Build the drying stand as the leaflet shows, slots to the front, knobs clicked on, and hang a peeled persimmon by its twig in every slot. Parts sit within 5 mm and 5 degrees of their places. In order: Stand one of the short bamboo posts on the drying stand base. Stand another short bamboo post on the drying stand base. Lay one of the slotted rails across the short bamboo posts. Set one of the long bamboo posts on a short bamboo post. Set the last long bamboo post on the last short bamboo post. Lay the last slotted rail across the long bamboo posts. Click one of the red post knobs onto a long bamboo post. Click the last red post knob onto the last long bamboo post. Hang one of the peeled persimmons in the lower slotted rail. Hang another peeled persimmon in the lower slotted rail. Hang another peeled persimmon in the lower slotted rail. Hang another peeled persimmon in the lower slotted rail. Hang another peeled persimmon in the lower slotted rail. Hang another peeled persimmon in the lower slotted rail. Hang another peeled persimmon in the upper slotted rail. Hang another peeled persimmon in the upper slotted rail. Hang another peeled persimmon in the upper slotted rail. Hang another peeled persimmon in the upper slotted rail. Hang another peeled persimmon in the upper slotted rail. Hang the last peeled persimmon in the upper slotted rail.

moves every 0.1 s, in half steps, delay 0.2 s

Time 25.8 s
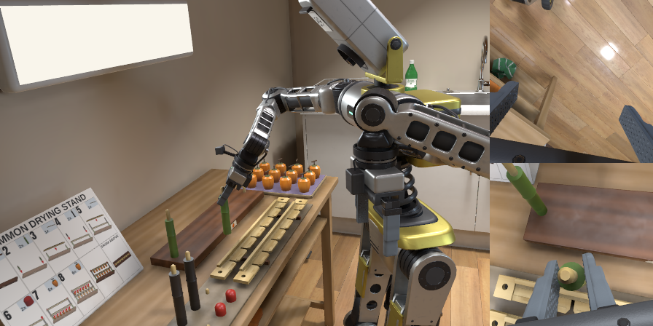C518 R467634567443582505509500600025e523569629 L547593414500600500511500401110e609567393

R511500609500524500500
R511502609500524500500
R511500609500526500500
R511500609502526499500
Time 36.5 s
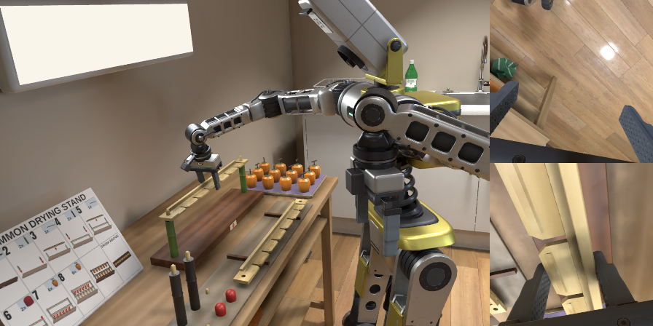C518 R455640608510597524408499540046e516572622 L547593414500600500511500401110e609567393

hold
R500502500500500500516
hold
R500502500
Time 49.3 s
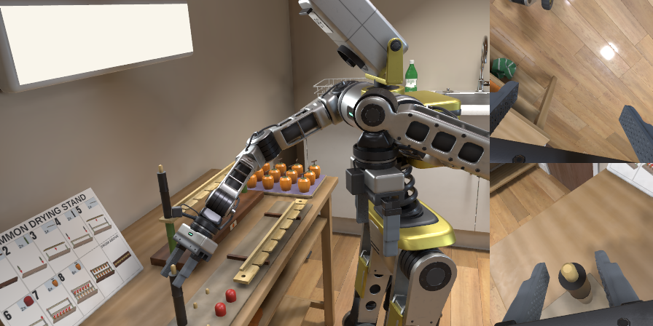C518 R441643470441566453438500579037e504592559 L547593414500600500511500401110e609567393

R501486502
R502460503
R501444521500504500500
R505450549500512500500
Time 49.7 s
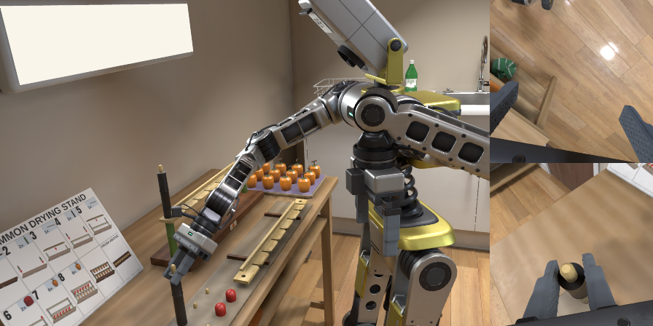C518 R441641471441566453438500579025e503590561 L547593414500600500511500401110e609567393

R507458577500518500500e487480572
R510458596500522500500
R511454605500524500500
R512454607500524500500
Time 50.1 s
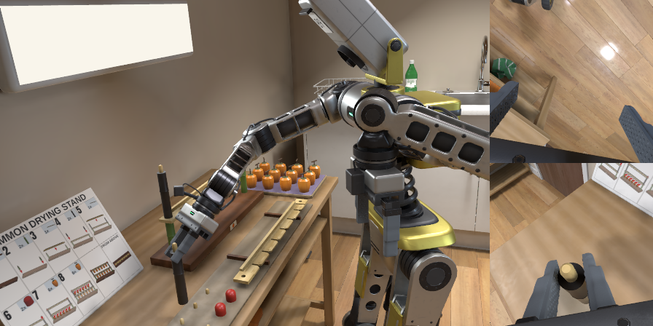C518 R442630483436565459446500584025e501586575 L547593414500600500511500401110e609567393

R512454607500524500500
R512456607502524499500
R512454607502524499500e515472576
R512454607500524500500e520468575
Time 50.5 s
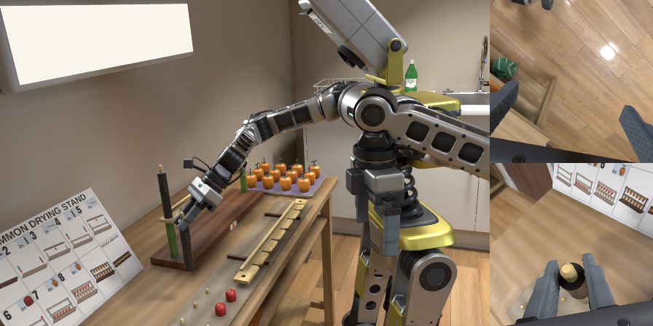C518 R445620506430565471462500592025e503583593 L547593414500600500511500401110e609567393

R512454607500524500500
R512456607502524499500
R513456608502526499500
R513456608500526500500
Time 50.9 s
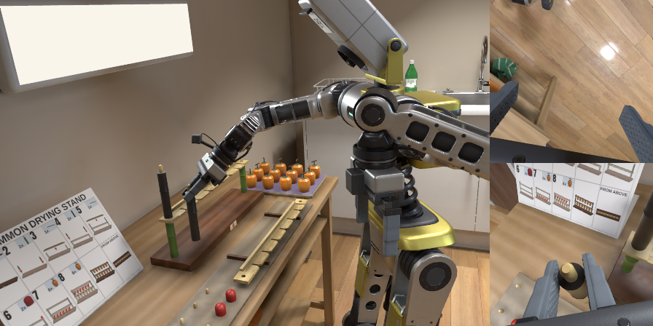C518 R447611526426565482477500597025e506578606 L547593414500600500511500401110e609567393

R515458609500524500500
R517462611500524500500
R519466611500526500500e552476559
R522470612500526500500e557474556
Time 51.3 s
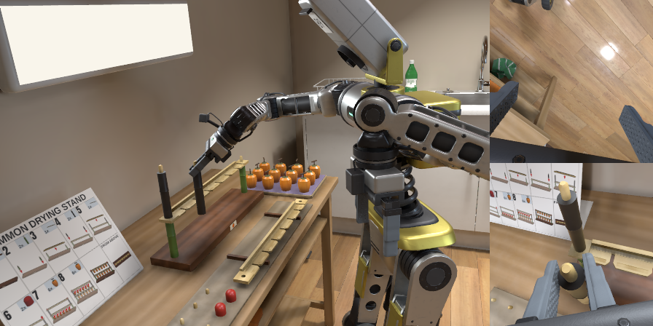C518 R451601552424565498497500600025e517572623 L547593414500600500511500401110e609567393

R525476612501524497500e565478556 Le499504498
R526482614501524497500e571486554
R528486613500526500500e575488549
R532492613501526502500e579484545
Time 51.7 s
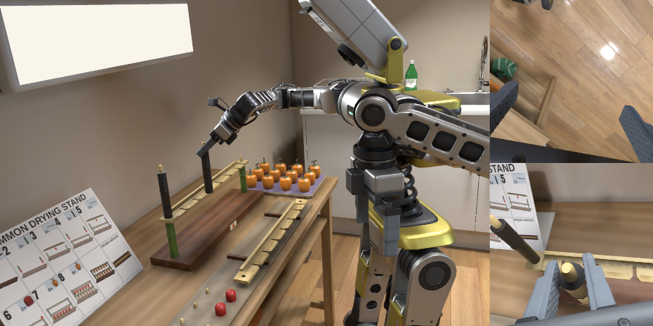C518 R456595577426566511515500599025e531568636 L547593414500600500511500401110e609567393

R534498611500524500500
R535500610500524500500
R536500612500524500500
R538502611502524499500
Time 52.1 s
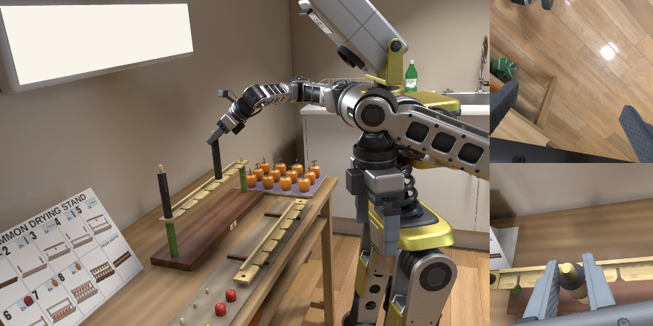C518 R463593601429566525533500594025e549565644 L547593414500600500511500401110e609568393

R538502611502524499500
R535502610500524500500
R536502612500524500500
R538502611500524500500
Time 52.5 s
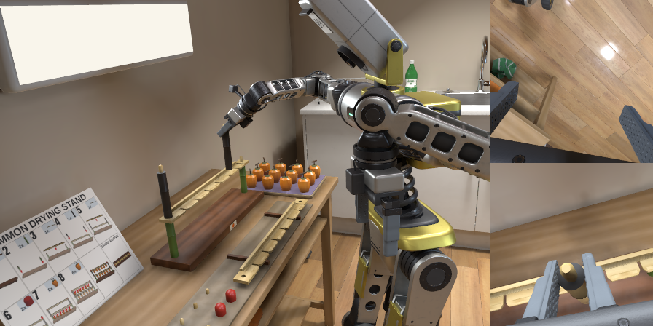C518 R470594623434566536548500588025e563563647 L547593414500600500511500401110e609568393

R540502610500524500500
R539502608500524500500e550496496
R535502599500522500500
R527500583500518500500
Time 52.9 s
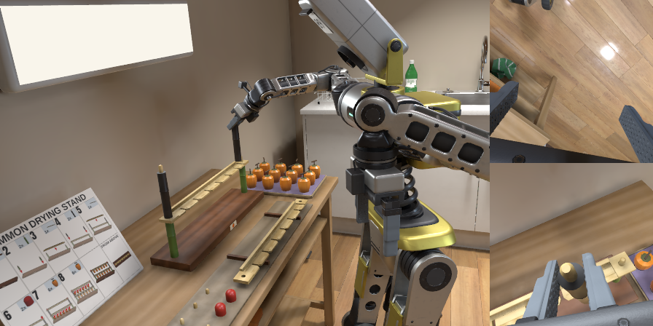C518 R479594650442566549564500577025e580559647 L547593414500600500511500401110e609567393

R519502555502512499500
hold
R502500503
hold
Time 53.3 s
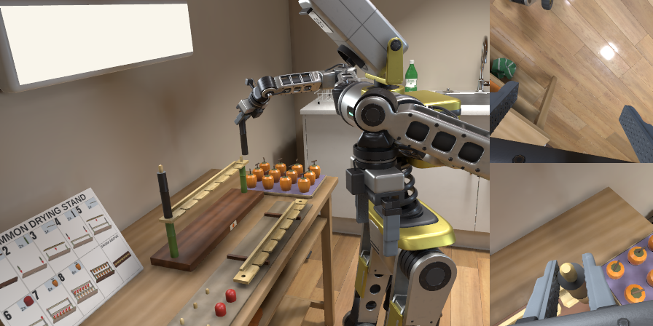C518 R484594665448566555572500569025e584559646 L547593414500600500511500401110e609567393

hold
R482502516
R468506532
R471514528
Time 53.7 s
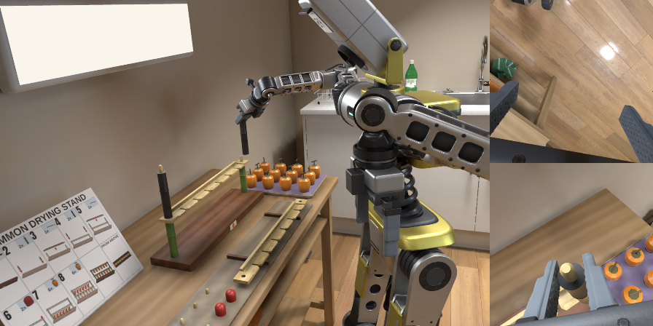C518 R483594666448565555573500569025e583559647 L547593414500600500511500401110e609567393

R486518516
R496522505
R500526500
R500532500
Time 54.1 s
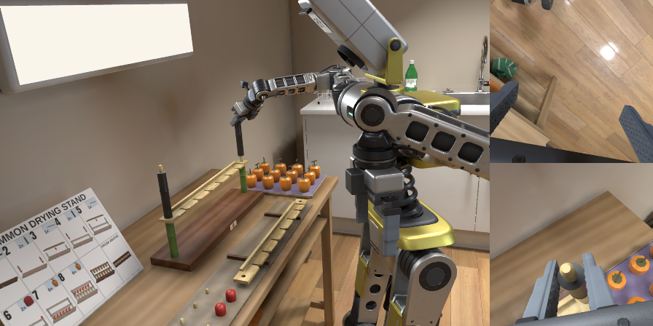C518 R479598671448565555573500569025e580559647 L547593414500600500511500401110e609567393

R500532500
R500520500
hold
hold
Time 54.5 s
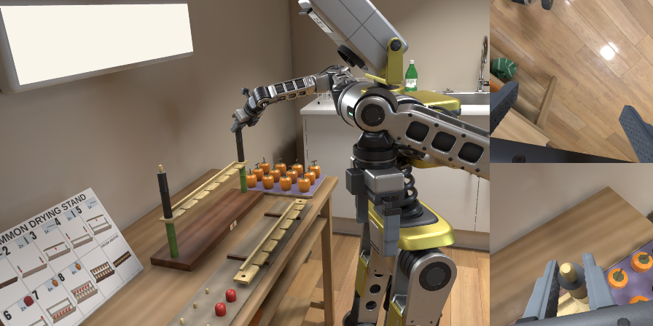C518 R479604671448565555573500569025e579559647 L547593414500600500511500401110e609567393

hold
R500504500499500498537
hold
hold
hold
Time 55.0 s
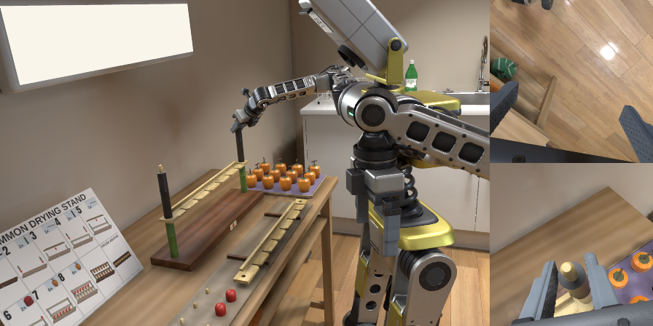C518 R479604671448566555573500569060e579559647 L547593414500600500511500401110e609567393

R508488490
R520470475
R527470464501494497500
R522492457501486490500
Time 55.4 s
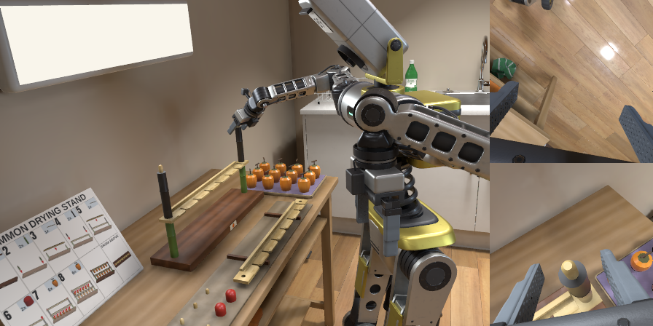C518 R480603669449566555573500569062e581558647 L546593414500600500511500401110e609567393

R517520449503476482500
R515542435505466475500
R518554424505460471500e500500500
R520556420504460469500
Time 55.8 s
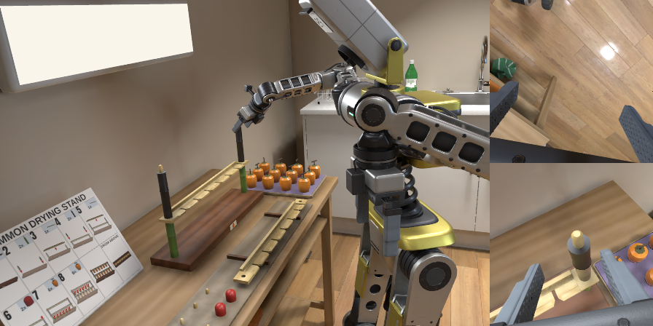C518 R485603659448570549562492578062e584557646 L547593414500600500511500401110e609567393

R519556419504460469500
R520558420504458469500
R520556420504458469500
R521554422505460471500
